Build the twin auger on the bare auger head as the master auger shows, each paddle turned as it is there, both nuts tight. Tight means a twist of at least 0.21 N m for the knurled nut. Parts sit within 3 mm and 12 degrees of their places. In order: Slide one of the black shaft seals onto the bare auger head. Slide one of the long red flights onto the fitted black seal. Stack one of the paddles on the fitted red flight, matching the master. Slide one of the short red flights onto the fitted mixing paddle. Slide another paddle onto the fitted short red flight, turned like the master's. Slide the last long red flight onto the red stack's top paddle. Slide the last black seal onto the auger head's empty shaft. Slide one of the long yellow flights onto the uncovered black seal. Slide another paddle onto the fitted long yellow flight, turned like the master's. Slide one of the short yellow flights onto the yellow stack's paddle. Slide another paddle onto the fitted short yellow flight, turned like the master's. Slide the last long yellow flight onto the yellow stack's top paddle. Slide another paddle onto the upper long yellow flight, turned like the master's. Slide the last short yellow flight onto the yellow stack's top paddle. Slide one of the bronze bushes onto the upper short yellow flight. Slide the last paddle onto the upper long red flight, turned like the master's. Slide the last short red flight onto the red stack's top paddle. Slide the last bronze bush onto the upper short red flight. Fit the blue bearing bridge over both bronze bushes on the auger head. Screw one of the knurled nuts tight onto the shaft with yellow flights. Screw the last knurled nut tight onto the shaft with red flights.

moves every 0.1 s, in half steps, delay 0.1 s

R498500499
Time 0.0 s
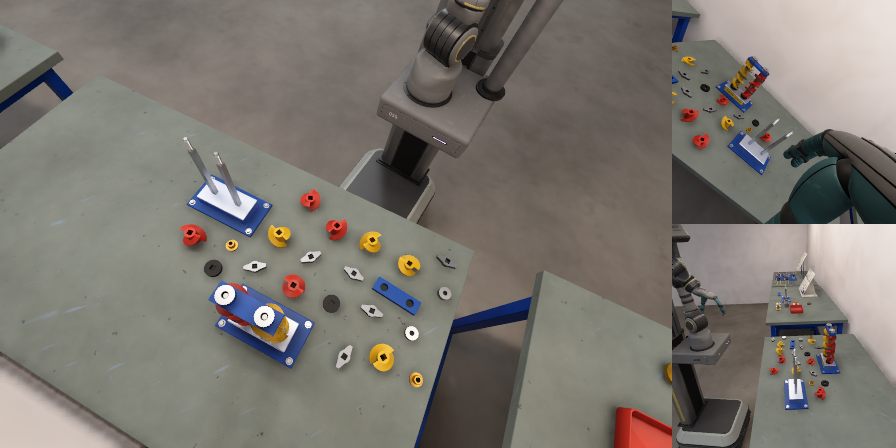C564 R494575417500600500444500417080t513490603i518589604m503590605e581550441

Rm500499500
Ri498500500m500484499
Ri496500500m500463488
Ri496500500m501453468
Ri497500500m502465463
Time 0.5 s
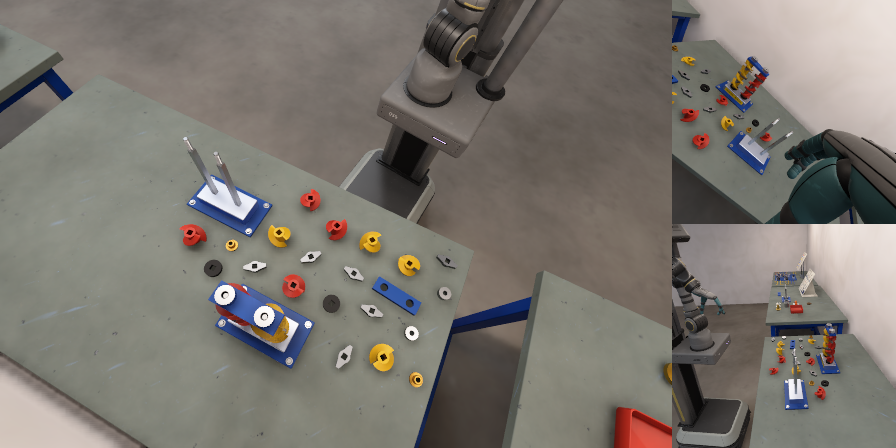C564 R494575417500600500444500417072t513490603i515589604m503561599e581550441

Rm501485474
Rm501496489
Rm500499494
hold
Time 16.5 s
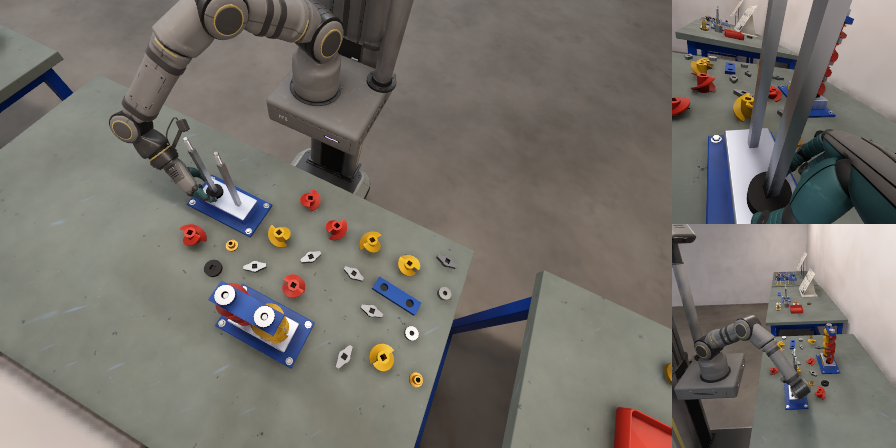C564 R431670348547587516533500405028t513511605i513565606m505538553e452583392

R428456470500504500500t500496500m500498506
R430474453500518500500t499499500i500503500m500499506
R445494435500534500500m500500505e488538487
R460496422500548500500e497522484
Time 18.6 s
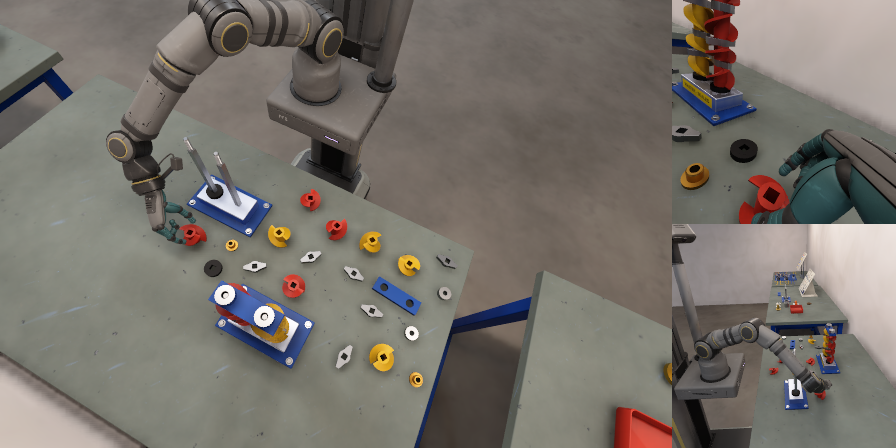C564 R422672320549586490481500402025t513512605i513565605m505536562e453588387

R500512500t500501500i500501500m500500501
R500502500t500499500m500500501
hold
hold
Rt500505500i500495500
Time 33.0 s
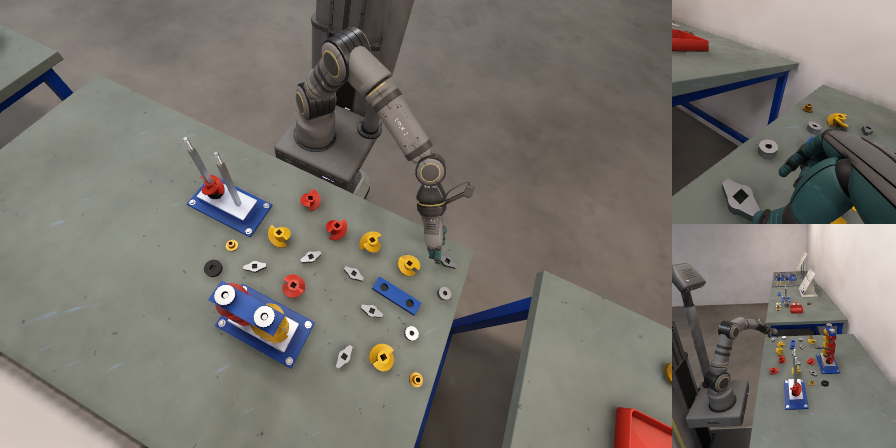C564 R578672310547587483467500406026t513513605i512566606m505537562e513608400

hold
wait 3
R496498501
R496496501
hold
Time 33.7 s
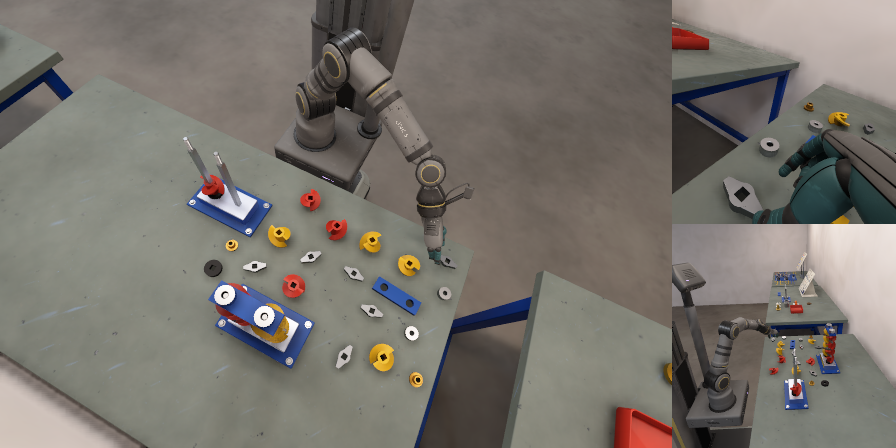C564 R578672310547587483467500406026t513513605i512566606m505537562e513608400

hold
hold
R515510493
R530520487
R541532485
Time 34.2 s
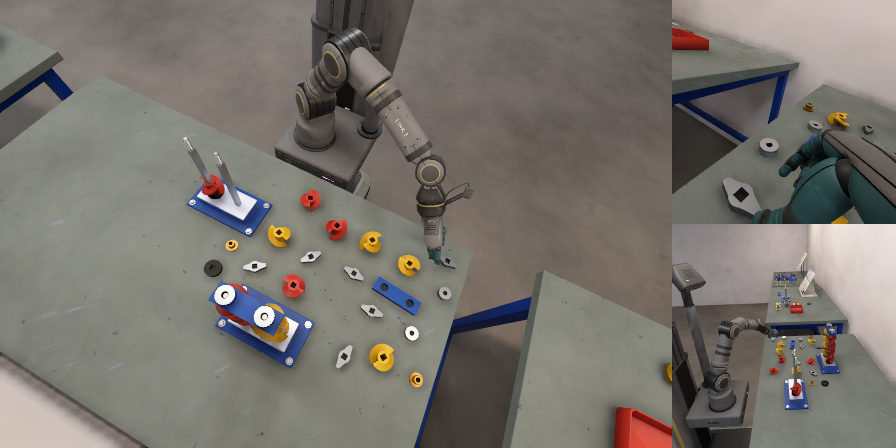C564 R578672310547587483467500406026t513513605i512566606m505537562e513609400

R536536488
R524538492
R510534495
R501522498
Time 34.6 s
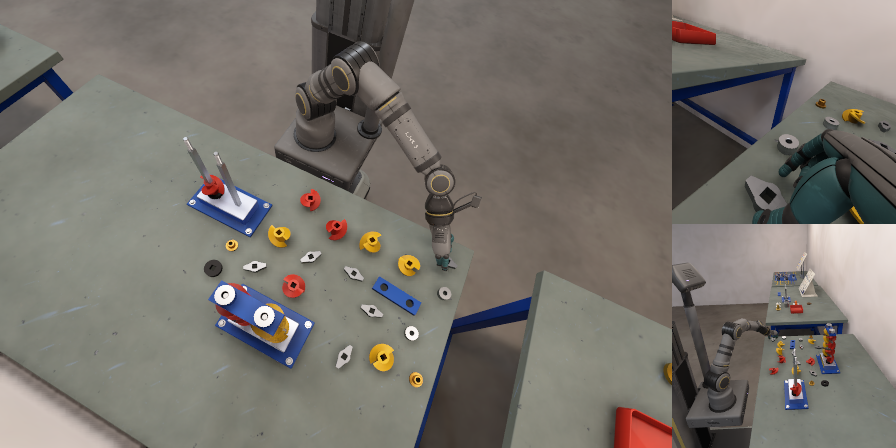C564 R585680308547587484467500406026t513513605i512566606m505537562e519614394

hold
R497504501
hold
hold
Rt499503500i500497500
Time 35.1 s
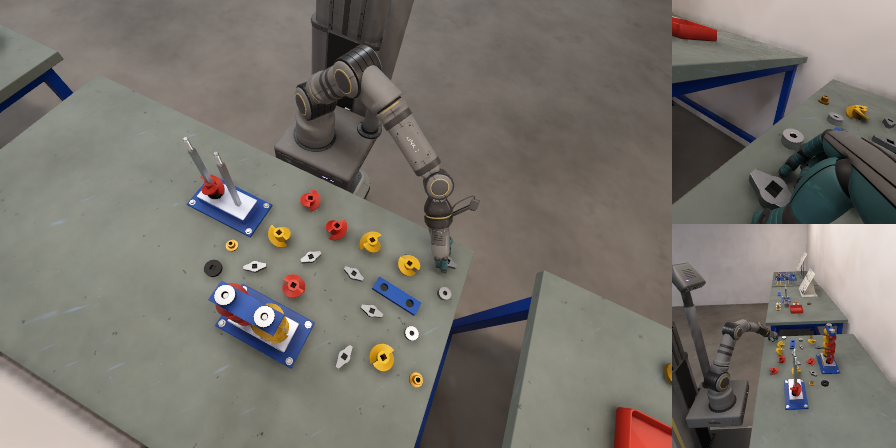C564 R585681308547587483467500406025t513513605i513566606m505537562e519614394

Rt499505500i500494500
hold
Rt499505500i500494500
Rt499505500i500494500
Rt499505500i500494500
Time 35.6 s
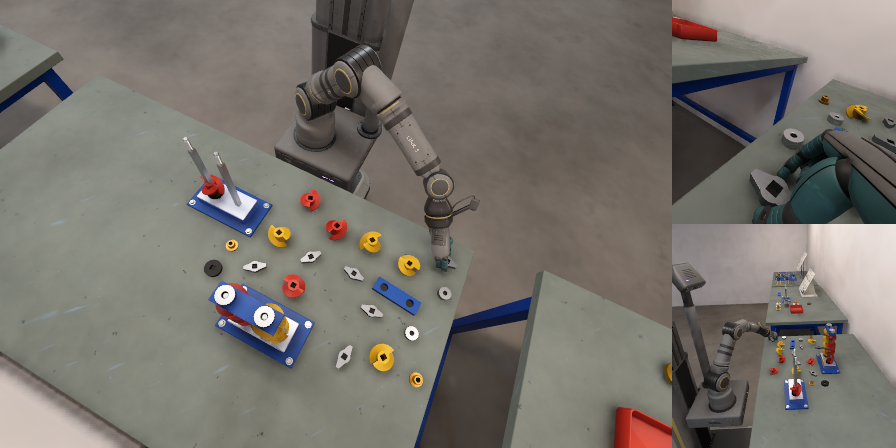C564 R585681308547586483467500406020t514516605i513561606m505537562e519614394

Rt499506500i500493500
Rt499506499i500493499
Rt499502499i500496499
Rt500507498i501492498
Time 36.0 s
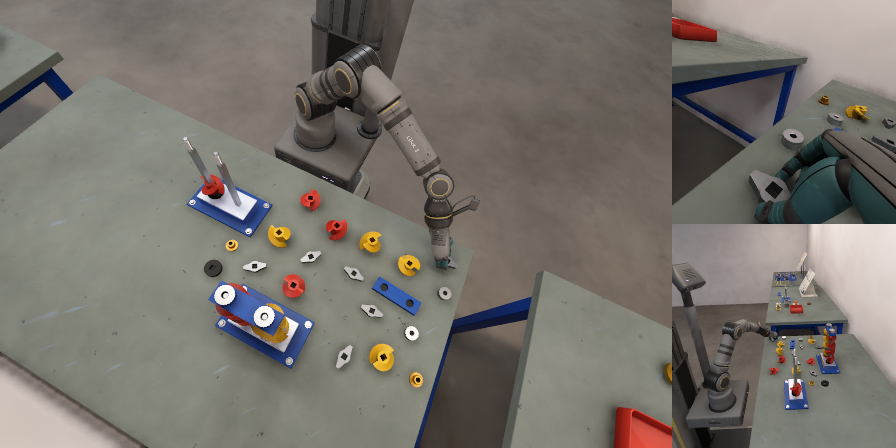C564 R585681308547586483467500406014t514520605i513557606m505537562e519614394

Rt500511497i502488496m500500497
Rt500514497i502486496
R497498501
R494478500t500513497m500500497
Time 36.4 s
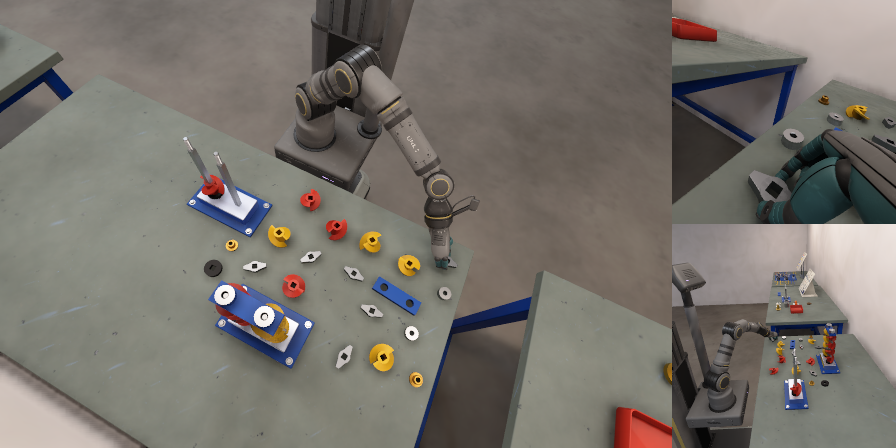C564 R585681308547586483467500406012t514521604i513555605m505537560e519614394

R486452497
R456422493t501509498i501490497m500500497
R425408490t501506499i501493498m500500497
R392406487t501507499i501492498
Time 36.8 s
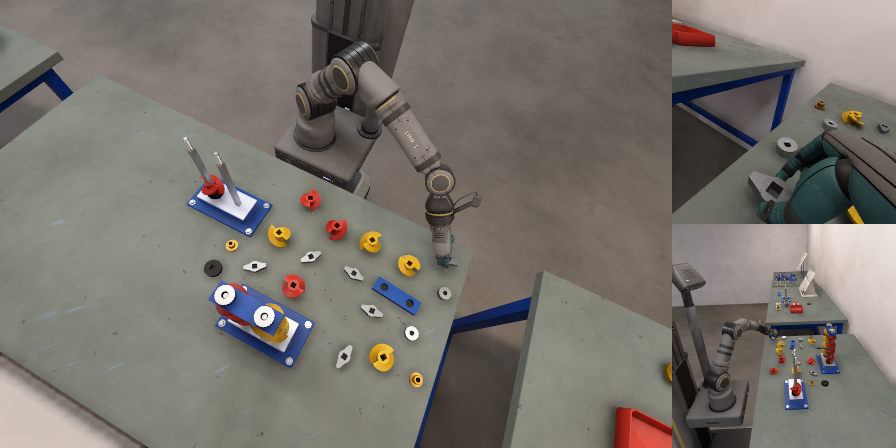C564 R583675307547587483467500406012t513521605i513555606m506537557e516612396

R376410485500502500500t501509498i501491498m500500498
R368414484t501511497i501490497m500501498
R366414484t501512497i501489497
R366414484t502513497i502487496
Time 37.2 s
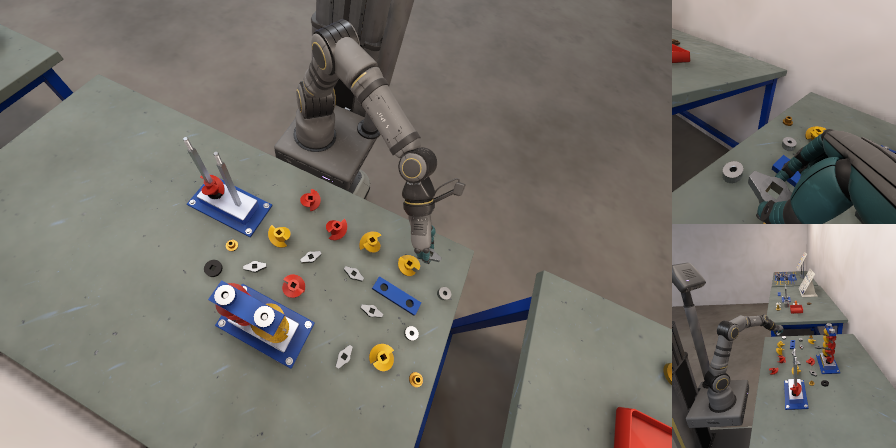C564 R563659305547586483466500406012t513521605i513555606m506537554e505605403

R366414484
R364416487500502500500
R365418492i502487496
R361424501
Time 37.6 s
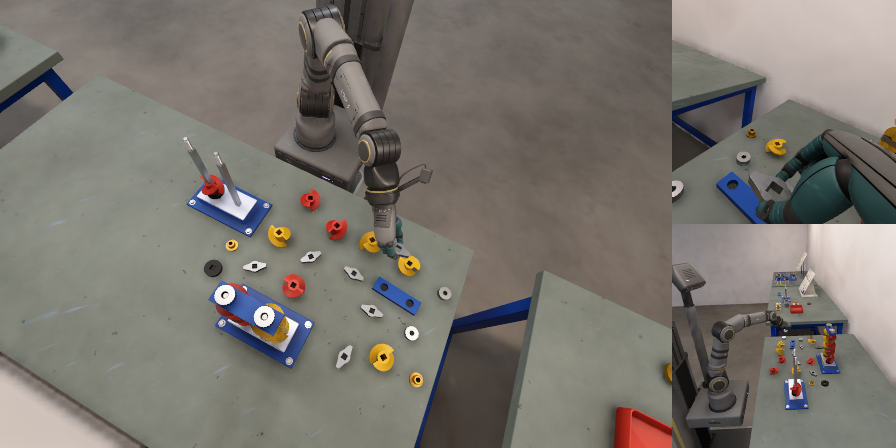C564 R539644302547586482466500406012t514521605i513555605m506538553e498602410

R361426509
R357432519
R358436528
R359442538
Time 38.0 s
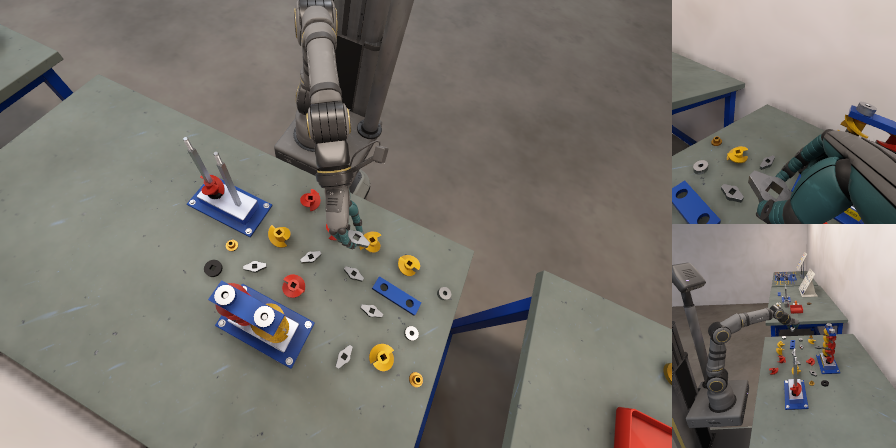C564 R515631303547586482465500406012t514521605i512555605m506538553e495601414

R359448549
R360454558
R362460565
R364464572
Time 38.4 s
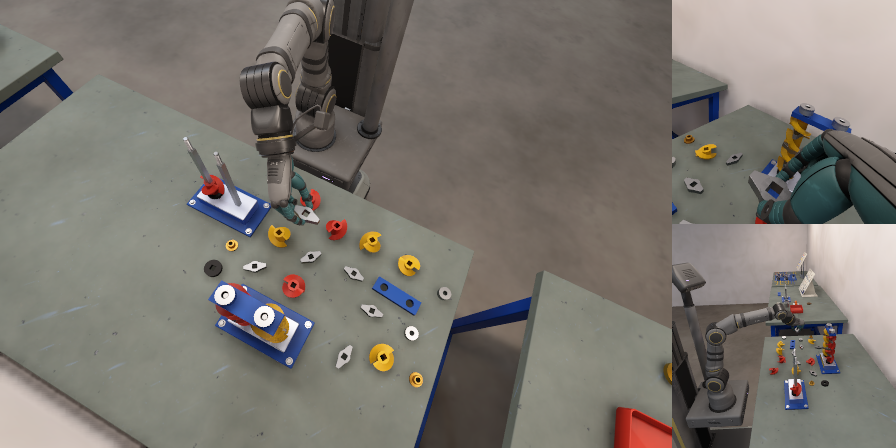C564 R490621311547586482465499406012t514521605i512555605m506538553e493600419

R364470576502498501500
R365472579502496501500
R366478582502494501500
R368482584502492501500
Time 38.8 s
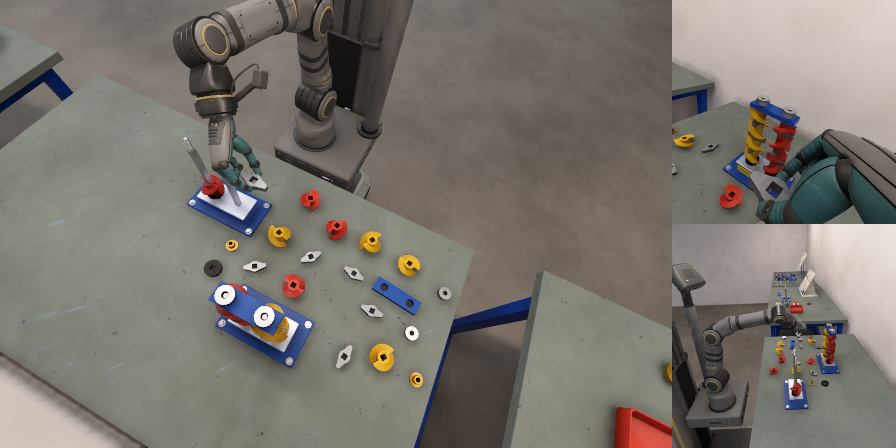C564 R466615324547586482466499406012t514521605i512555605m506538553e491600420

R371488587502488501500
R376496585503486499500
R388506581501484498500
R416520563501488498500
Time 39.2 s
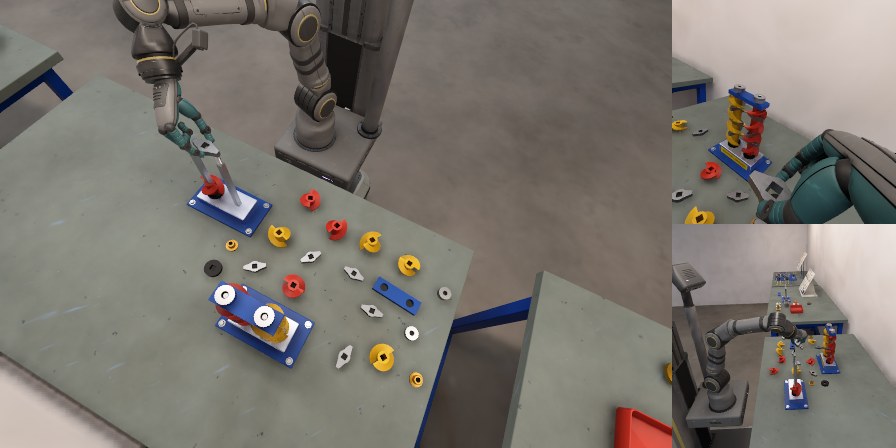C564 R444612339548587486472499404012t514521605i512555605m506538553e483602417

R445532540500492500500
R474526518502496501500
hold
R497504501
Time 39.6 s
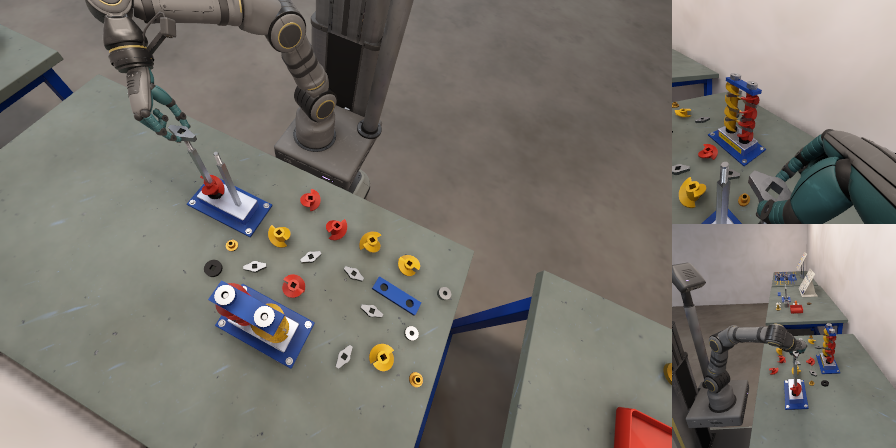C564 R432617348549587488478499403012t514521605i512555605m506538553e477604416

hold
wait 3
R501500498
hold
R503500499
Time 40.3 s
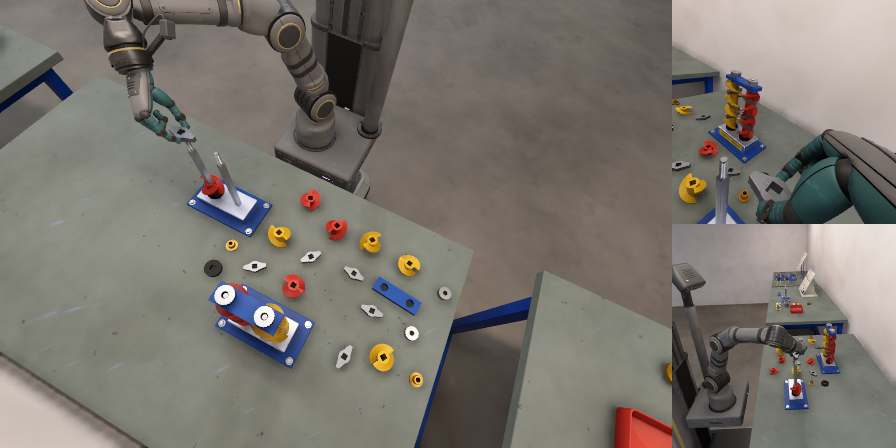C564 R432617348549587489478500402012t514521605i512555605m506538553e476604416

hold
R500500500
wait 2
R499500502500506500500
R499504502500512500500
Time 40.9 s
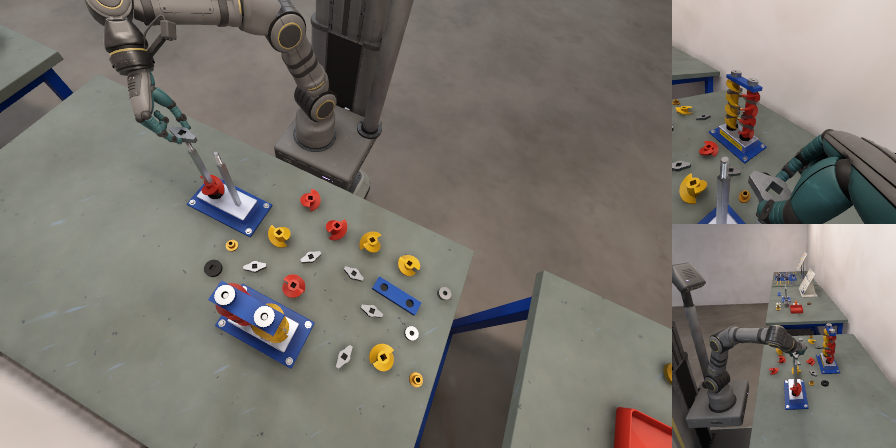C564 R432617348549587489478500402012t514521605i512555605m506538553e477604416

R499518502500512500500
R500534500
R498548499
R498554499
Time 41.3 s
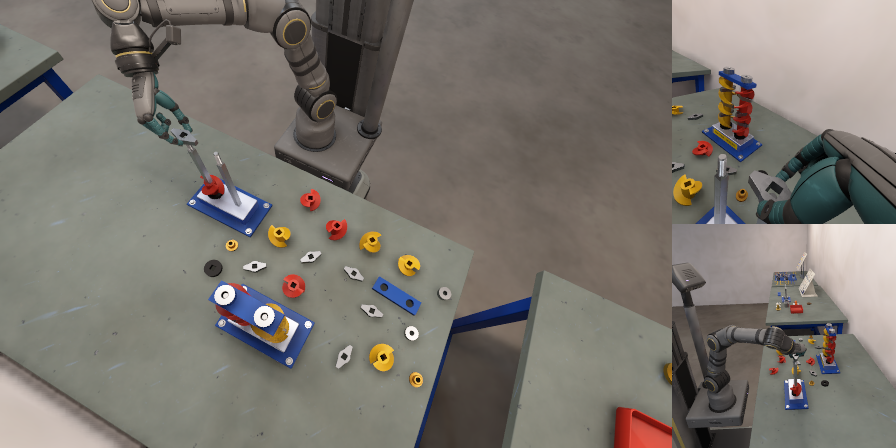C564 R432620348548587486472500404012t514521605i512555605m506538553e480603418

R500560500
R500566500
R500586500
R498606499
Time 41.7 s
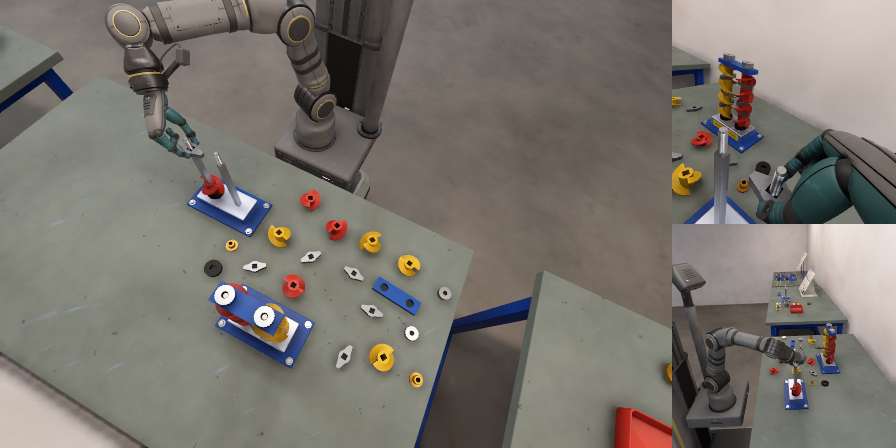C564 R432631348548587486472500404012t514521605i512555605m506538553e482602419

R500616500
R500612500
R500590500
R500564500
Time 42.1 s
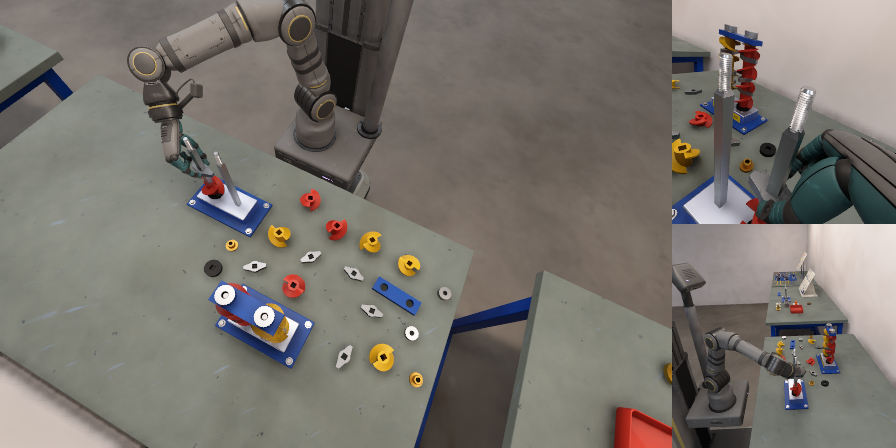C564 R432652348548586486472500404013t514521605i513555605m506538553e481602419

R500534500
R500514500
hold
hold
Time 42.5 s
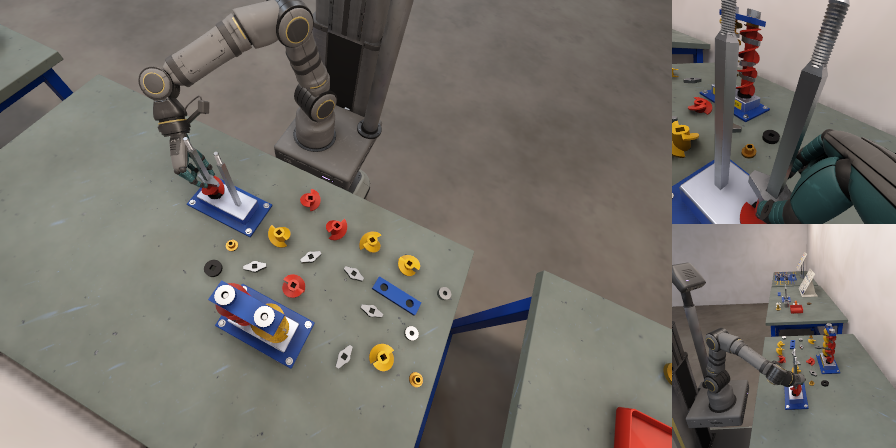C564 R432658349548587486472500404013t514521605i513555605m506538553e481602418

Rt500507499i501494499
Rt499500500i500500501
Rt500499500i500501500
R496498499t500498500i500501500
R486480503t500498500i500502499
R469462508t500497500i500503500
R438448514500502500500t500493500i500509500m500499503
R416446508500504500500t499494500i500508500m500499506
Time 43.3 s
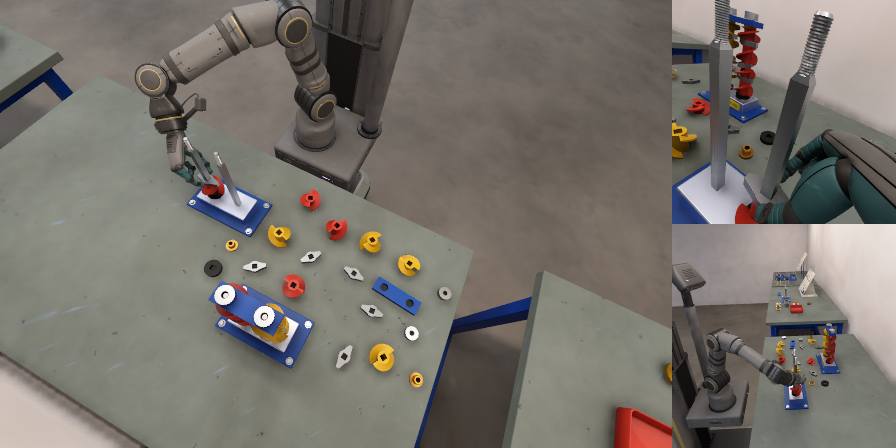C564 R429654349548587486472500404018t514517605i512559606m506538553e478603417

R427444474500514500500m500499506
R459444430500524500500t499499500m500500505
R506442394498530499500m500500504
R540444383498532499500
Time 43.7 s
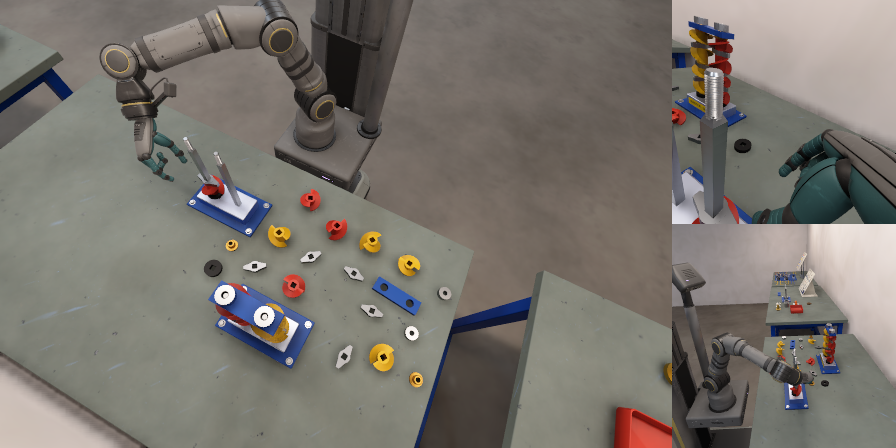C564 R418646346547587483466501406026t513512605i512566605m506537560e472606414

R569446385498528499500
R588450391500526500500
R604454401499520502500
R614456409499516502500
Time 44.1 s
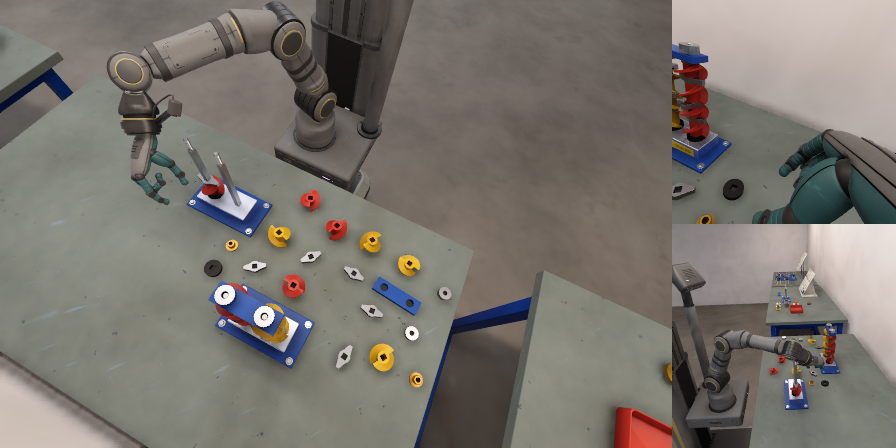C564 R427637325544586476450501413026t513512605i512566605m506537562e477605411

R622460416497512501500
R626468422498512499500
R629486425498512499500
R627510431500512500500
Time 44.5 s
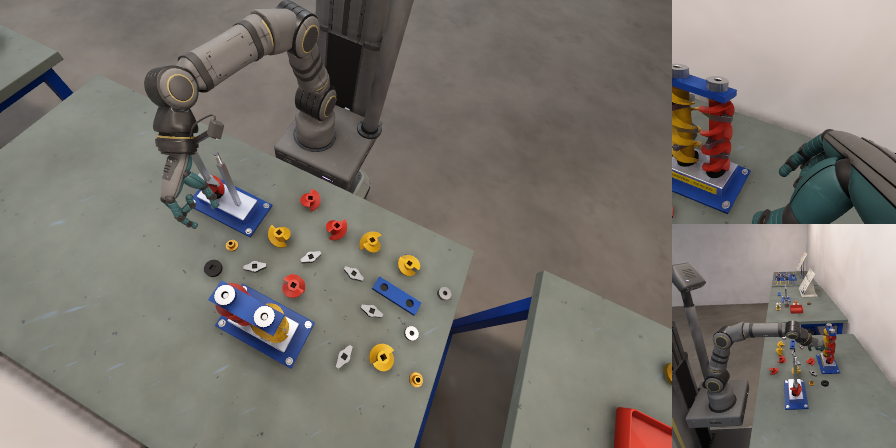C564 R451629308541587471442500419026t513512605i512566605m506537562e486603410

R619546441500514500500
R605578451500516500500
R582610466498516499500
R563628478498514499500
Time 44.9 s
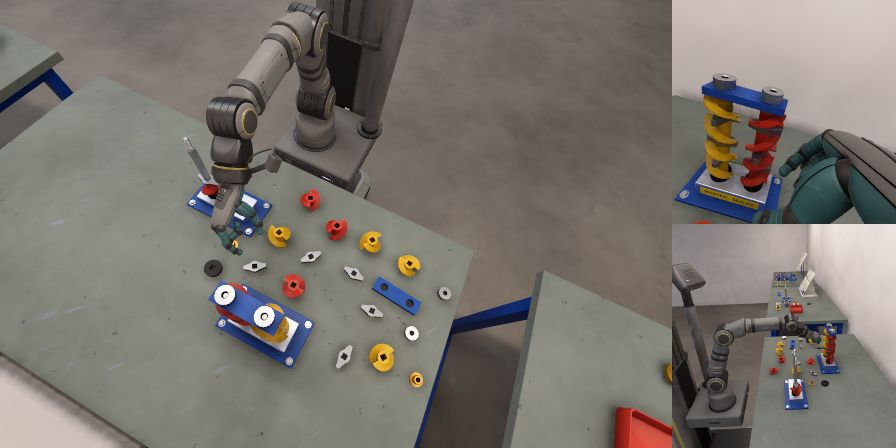C564 R469635299538587468436500423026t513512605i512566605m506537562e490603410

R545634488500514500500
R534628493500512500500
R522606497500508500500
R511578500
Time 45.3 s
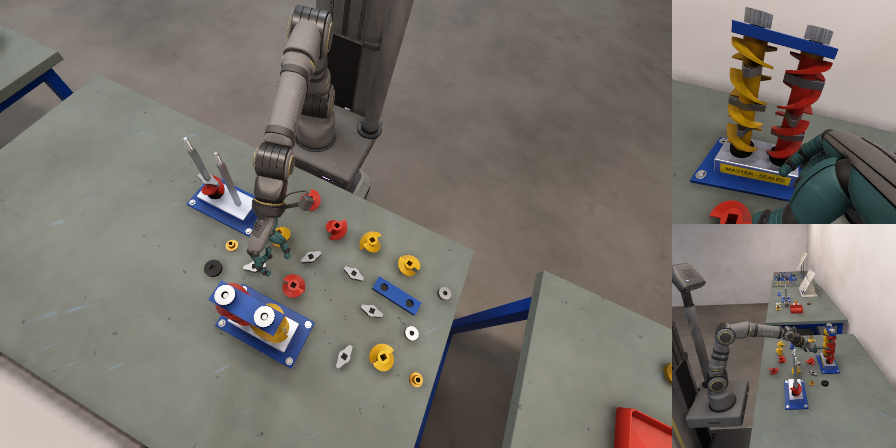C564 R480661295535587464429500430026t513512605i512566605m506537562e493603407

R504544501500502500500
R500518500
hold
hold
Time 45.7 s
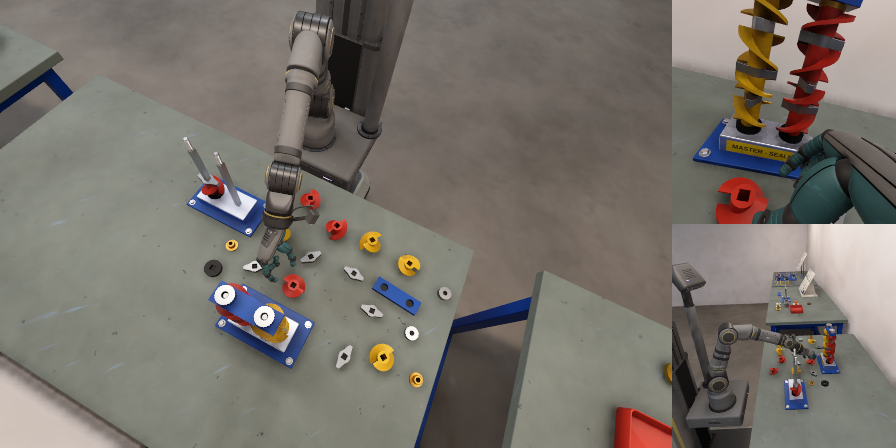C564 R481669295535586464428500431026t513512605i512566605m506537562e494604405

hold
hold
hold
R497498501
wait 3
R511510487
R521520476
R529532468
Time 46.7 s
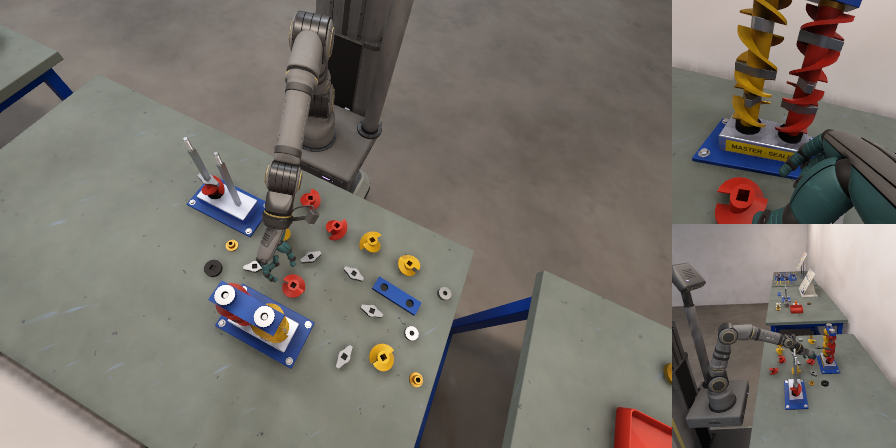C564 R482669294535587464428500431026t513512605i512566605m506537562e494604403

R525536471
R517538483
R509534493
R503522499
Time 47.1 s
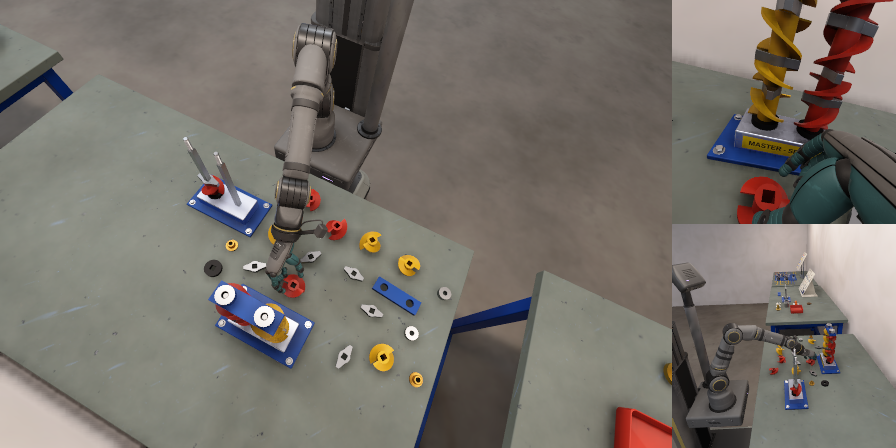C564 R486675290535587464428500431026t513512605i512566605m506537562e496606399

R498510499
hold
hold
hold
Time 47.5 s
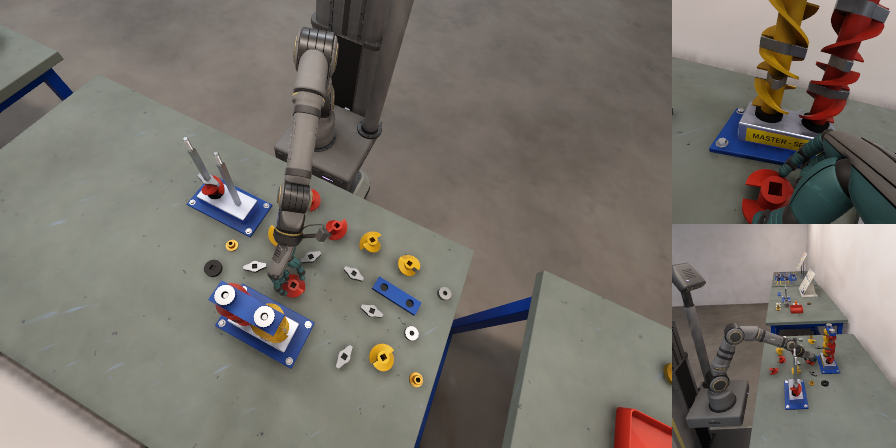C564 R486678290535587464428500431026t513512605i512566605m506537562e496607398

Rt500503500i500497500
Rt500505500i500495500
Rt500506500i500495500
Rt500506500i500494500
Rt500505500i500494500
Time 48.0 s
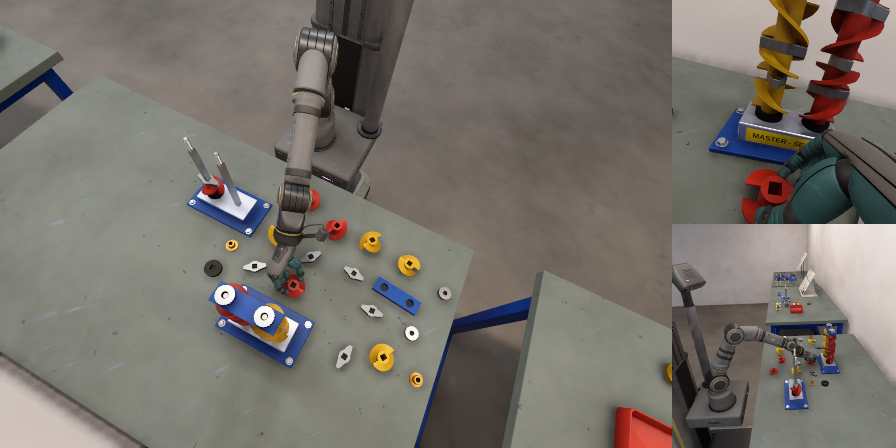C564 R486678290535587464428500431019t513517605i512561605m506537562e496607398

Rt500505500i500494500
Rt500506500i500494500
Rt500503499i501497499
Rt500507498i501493498m500500499
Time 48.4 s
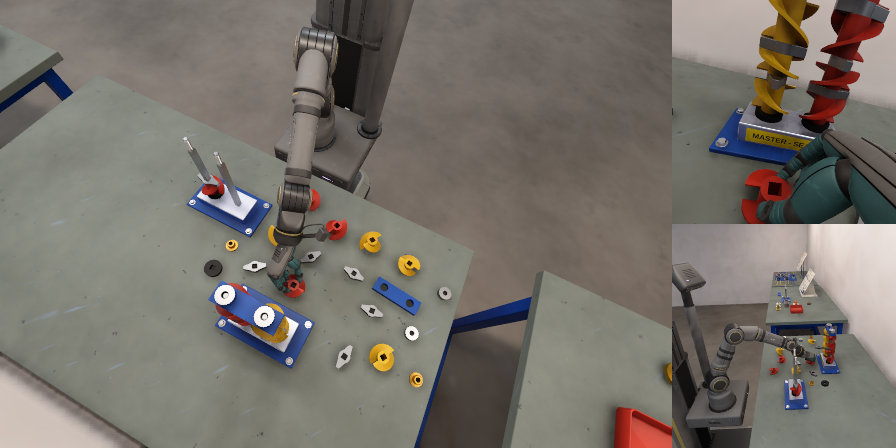C564 R486678290535587464428500431013t513521605i512557606m506537562e496607398

Rt501511496i502488496m500500497
R498494499t501511497
R497474501t501507498i501493498m500500497
R492448504t500505499i500495499m500500497
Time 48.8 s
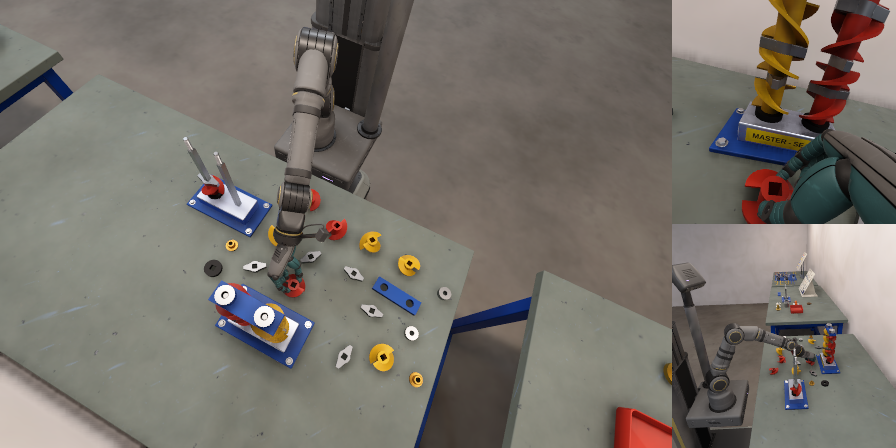C564 R486677290535587464428500431012t513521604i513556605m506537559e496607398

R473418511
R448398520500498500500i501495499m500500497
R426386529
R413384535500496500500
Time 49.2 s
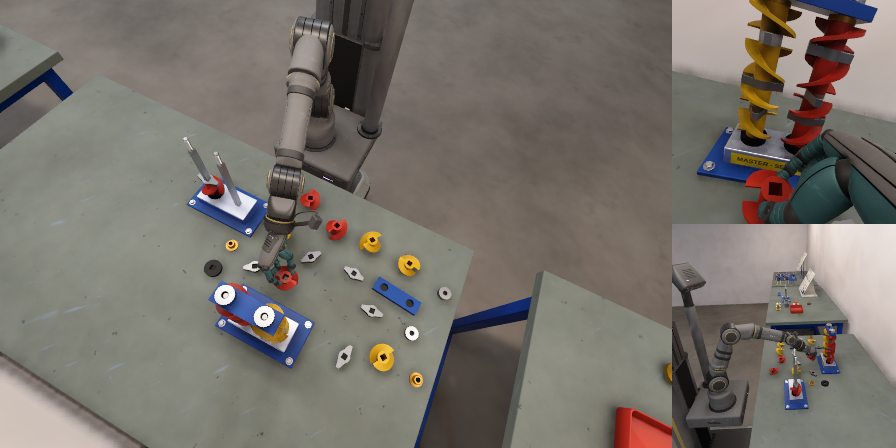C564 R481663292535587464428500430012t513521604i513556605m506537556e494605403

R407384541500496500500
R404384542501494498500
R405386546
R405390551
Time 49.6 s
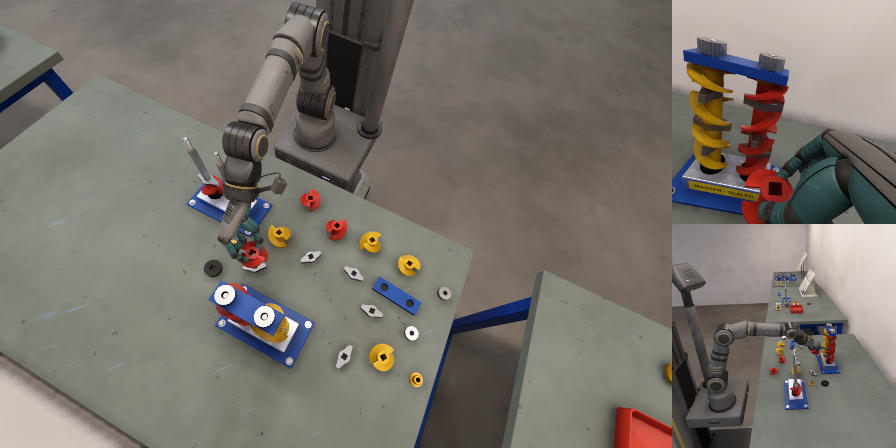C564 R465643299536586465430500429012t513521604i513556605m506537555e490603410

R408394560500498500500
R410400572
R418412592500502500500
R427426610
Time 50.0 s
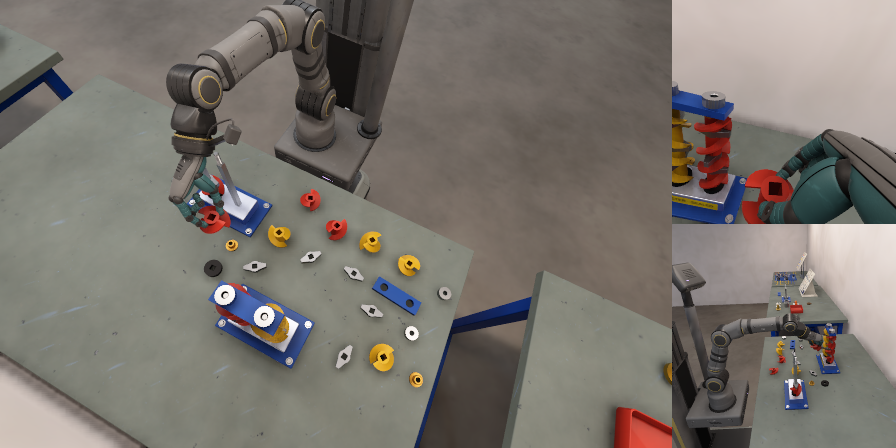C564 R447622312536586465431500428012t512521604i513556605m506537555e487602413

R438440626500506500500t502506499i501494499
R446450633t502508498i501492498
R452460634502506501500t502509498i501491498m500501499
R457470627t501510498i501490497m500501498
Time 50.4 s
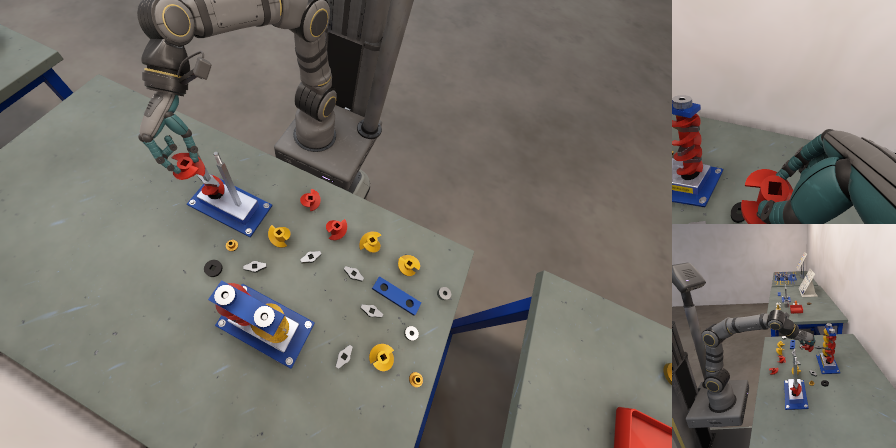C564 R437613335535586464429499430012t513522604i513556605m506537555e490600423

R467492597503504499500t501511498i501489497
R477512564t501512497i501488496
R487520529
Rt501508498i501492498m500500499
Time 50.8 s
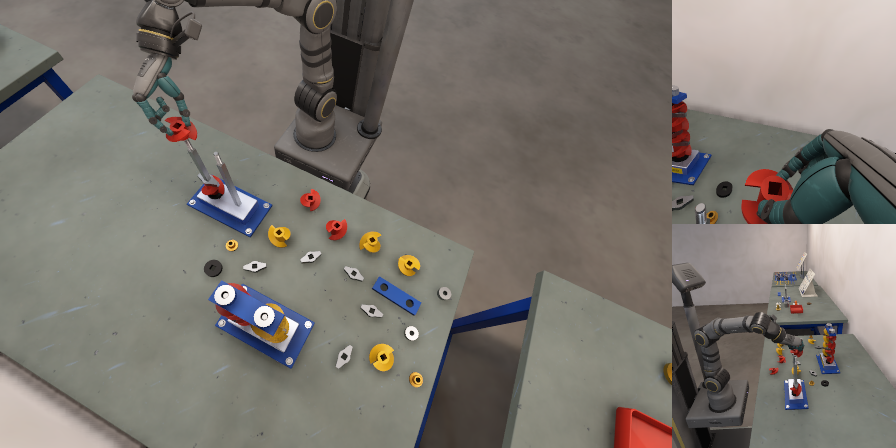C564 R432612348535586463427500431012t513522604i512555605m506538553e493600428

Rt501505499i501495499
Rt500505499m500500501
hold
Rm500499502
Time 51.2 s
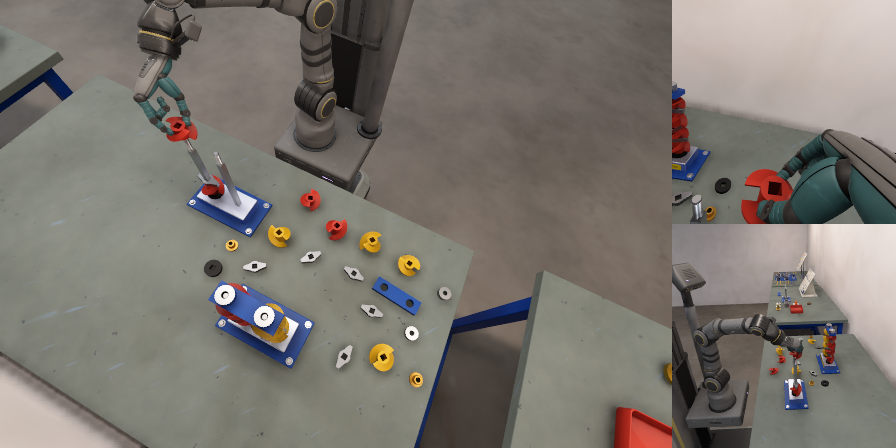C564 R432613349535587464427500431013t513521604i513556605m506538554e493600428

hold
R500502500500502500500
R500506500500508500500
R500516500
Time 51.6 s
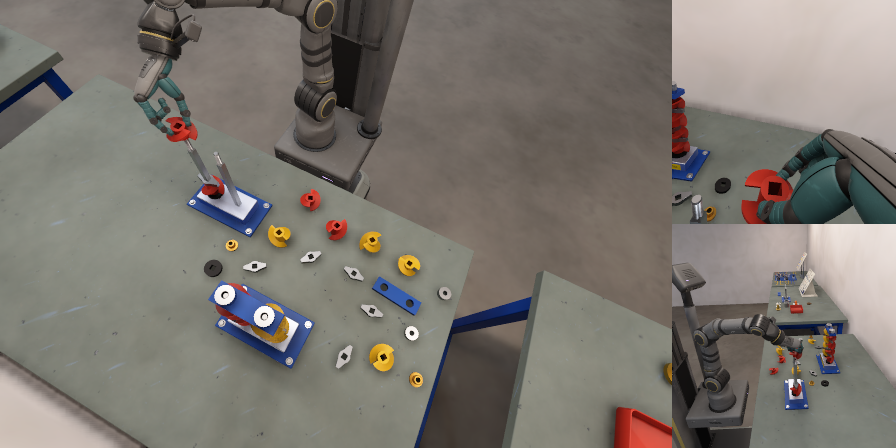C564 R432613349534587464427500432012t513521604i513556605m506537555e493600428

R500530500500506500500
R500544500
R500550500
R498554499
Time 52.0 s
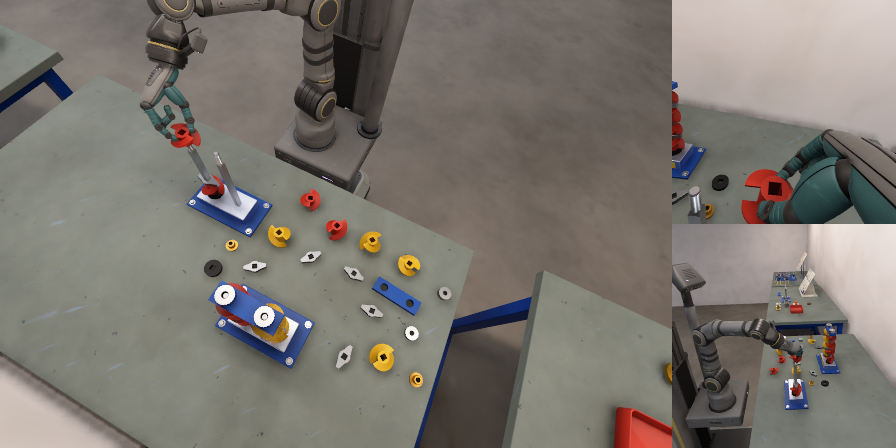C564 R432619349533586462425500434012t513521604i513556605m506537555e495600430

R498556499
R498568499
R500590500
R500606500
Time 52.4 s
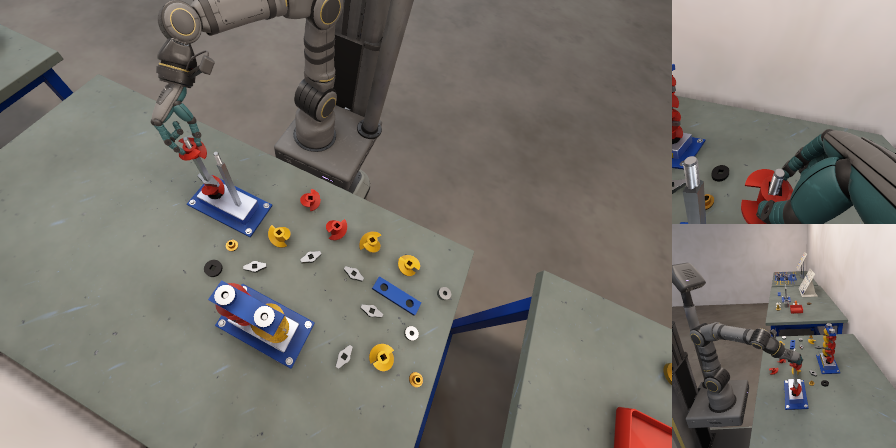C564 R432630349533586462425500434012t513521604i513556605m506537555e497600432

R500608500
R498594499t501507499i501493499
R498572499t501508498i501492498m500501500
R498546499t500506499i500495499
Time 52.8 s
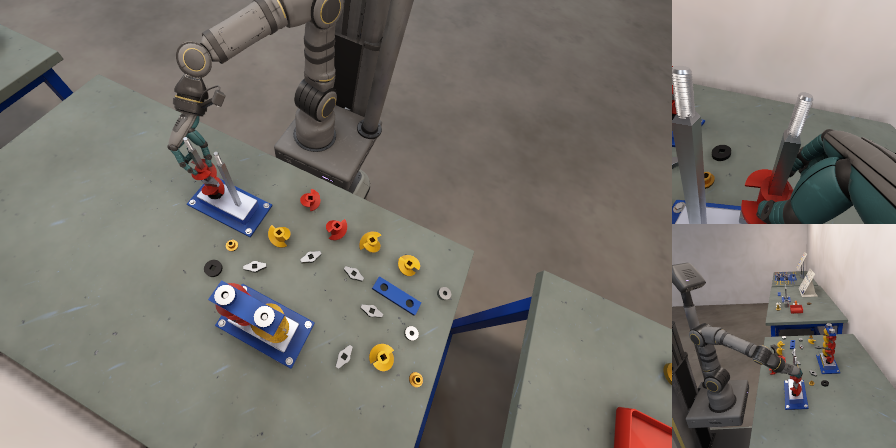C564 R432648349533586462425500434012t513521605i513556605m506537555e497600432

hold
hold
Ri501494499
hold
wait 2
